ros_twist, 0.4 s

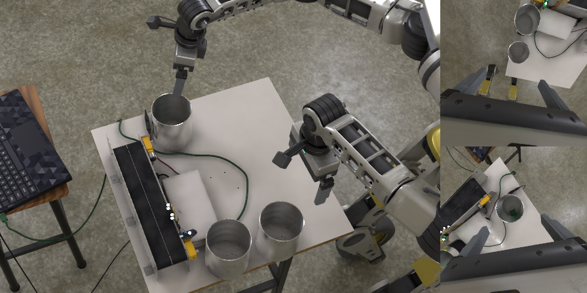R 521 -464 253, 16 -7 -98, -42 -91 0, 110. L 401 -46 355, 0 0 -100, 0 -100 0, 110. Camera 853 496 1501, -23 -49 -84, -93 38 4

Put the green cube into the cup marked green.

finished: true
